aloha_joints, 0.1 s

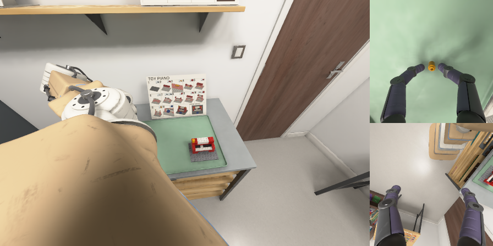R joints 149 27 -103 114 -83 53 84, 282 -200 456, 0 0 -100, 0 100 0, 126, tips 0 -74 146, 0 74 147. L joints 94 112 -137 94 -47 -5 -41, 70 617 24, 0 0 -100, 39 92 0, 28, tips 0 22 146, 0 -22 147. Torso joints 602. Base. Head 58 46. Camera 57 71 652, 37 59 -72, 84 -54 0
[1.647, 1.948, -2.392, 1.649, -0.813, -0.080, -0.717, 0.22, 0.000, 0.022, 0.146, 0.000, -0.022, 0.147, 2.601, 0.471, -1.797, 1.984, -1.457, 0.933, 1.461, 1.00, 0.000, -0.074, 0.146, 0.000, 0.074, 0.147, 0.602, 0.000, 0.000, 0.000, 1.006, 0.800]

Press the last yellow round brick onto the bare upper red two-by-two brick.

[1.648, 1.948, -2.394, 1.649, -0.811, -0.080, -0.717, 0.21, 0.000, 0.019, 0.146, 0.000, -0.019, 0.147, 2.601, 0.470, -1.797, 1.984, -1.457, 0.933, 1.461, 1.00, 0.000, -0.074, 0.146, 0.000, 0.074, 0.147, 0.602, 0.000, 0.000, 0.000, 1.006, 0.800]
